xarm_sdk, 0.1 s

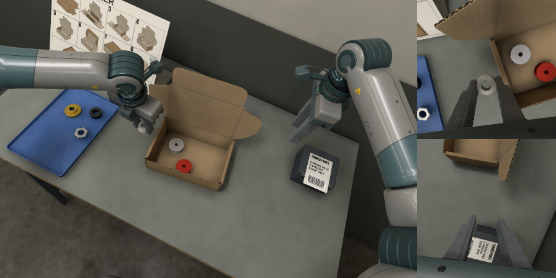R 693 -387 235, 0 5 -100, 100 -7 0, 39. L 661 23 116, 13 -3 -99, -27 -96 -1, 33. Camera 266 -156 806, 51 -2 -86, 20 -97 14
right.set_servo_cartesian([692.7, -387.1, 235.5, -179.9, -2.9, 86.2])
right.set_gripper_position(260)
left.set_servo_cartesian([660.7, 22.8, 115.7, -179.6, -7.7, -16.0])
left.set_gripper_position(216)

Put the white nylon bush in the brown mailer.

right.set_servo_cartesian([692.6, -386.9, 235.8, -179.9, -3.0, 86.1])
left.set_servo_cartesian([656.3, -40.7, 114.1, -180.0, -8.0, -16.4])
left.set_gripper_position(151)
